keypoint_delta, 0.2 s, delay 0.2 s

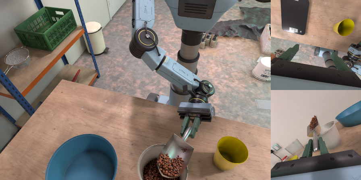R 134 566 294, -44 -6 -90, -84 39 38, 21. L 435 437 289, 0 100 0, -94 0 34, 110. Camera 684, -5 75 66, 100 7 0

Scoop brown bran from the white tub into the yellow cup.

R495506501488485509522470491 L500500500
